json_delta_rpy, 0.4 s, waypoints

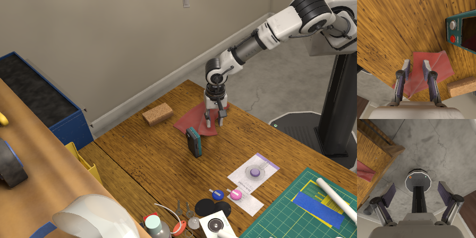R 648 13 287, 0 0 -100, 0 -100 0, 96. L 556 510 56, 6 1 -100, 98 17 6, 30. Camera 557 1392 915, 10 -72 -68, -99 -4 -11

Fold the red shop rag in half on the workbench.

{"right": {"position": {"x": 0.8, "y": 0.6, "z": -0.5}}, "left": {"position": {"x": 2.7, "y": 4.7, "z": -40.6}, "rotation": {"roll": -0.1, "pitch": 0.1, "yaw": 1.0}}}
